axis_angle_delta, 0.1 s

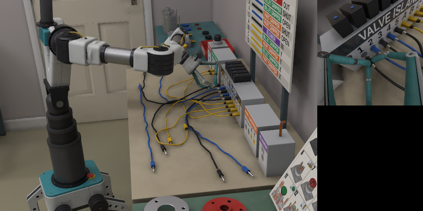R 684 -331 36, 56 -56 -61, -79 -14 -59, 7, tips 0 -4 158, 11 4 166, -13 2 166. Base. Camera -250 -1905 877, 33 83 -45, 91 -40 -6

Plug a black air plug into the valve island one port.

position: 0.1 0.0 0.1; rotation: -0.05 -0.69 0.72 1.0; gripper: 0.0; thumb: 0.0 0.2 -0.1; index: -1.2 -0.5 -0.7; middle: 1.4 -0.4 -0.8
base: 0.0 0.0 0.0
